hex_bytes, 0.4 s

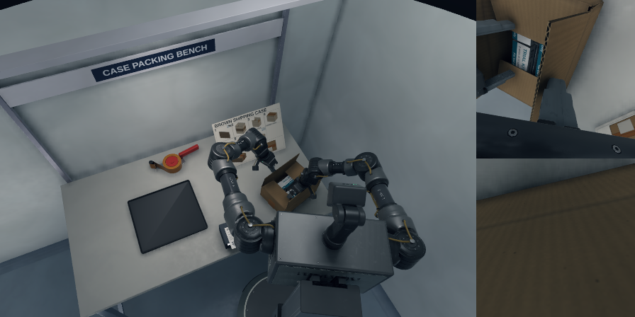R 342 1553 828, -13 98 16, -76 0 -65, 110. L 208 1468 904, 43 89 -11, -60 37 71, 0. Base. Camera 1649, 1 83 55, 100 -2 0

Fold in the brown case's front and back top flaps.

800800800800800800004896644A57800800800FFF800800800
